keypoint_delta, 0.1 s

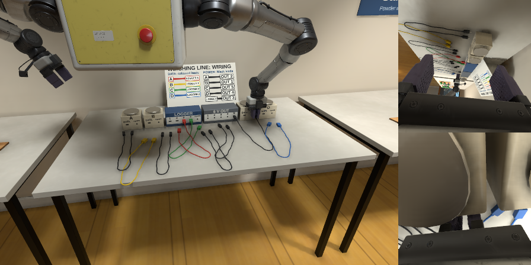R 291 489 1116, -1 100 1, 99 1 16, 12. L -575 240 941, 47 88 7, -15 0 99, 94. Base. Camera 1270, -1 47 88, 100 2 0

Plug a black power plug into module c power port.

R499501499487500495517500500 L500500499
